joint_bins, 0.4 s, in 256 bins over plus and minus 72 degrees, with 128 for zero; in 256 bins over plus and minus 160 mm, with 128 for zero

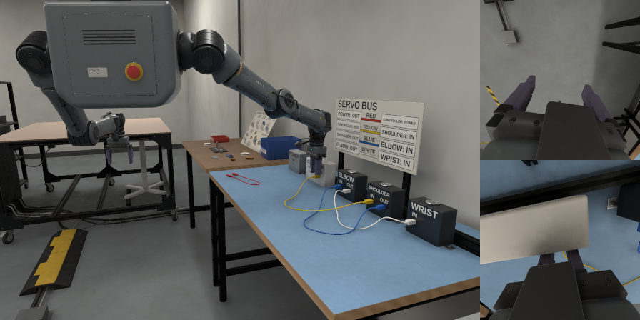R joints 37 45 23 23 -50 -69 76, 440 -712 871, 1 -1 -100, -97 -26 -1, 27. L joints 33 0 0 64 -2 -97 3, 612 238 902, 0 0 -100, 0 -100 0, 94. Torso joints 523. Base. Camera -978 -295 1263, 97 -4 -23, -5 -100 -1

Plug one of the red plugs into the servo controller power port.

96 119 139 181 97 131 171 87 128 128 128 128 128 128 128 255 128 128 128 128
